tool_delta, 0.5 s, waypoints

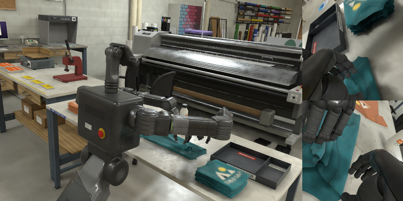R 356 703 1449, -2 100 1, -62 -2 78, 38, tips 15 20 124, 21 74 125, 4 74 125, -13 74 121, -28 76 109. L 213 692 1404, -2 100 1, -86 -2 52, 39, tips 15 -20 124, 21 -74 125, 4 -74 125, -13 -74 122, -28 -76 109. Base. Camera 778, 2 31 95, 100 -6 0

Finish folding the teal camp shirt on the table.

R502508526499500489501t500500500i500500500m500500500r500500500l500500500 L514438534499500514501t500500500i500500500m500500500r500500500l500500500 B500500500
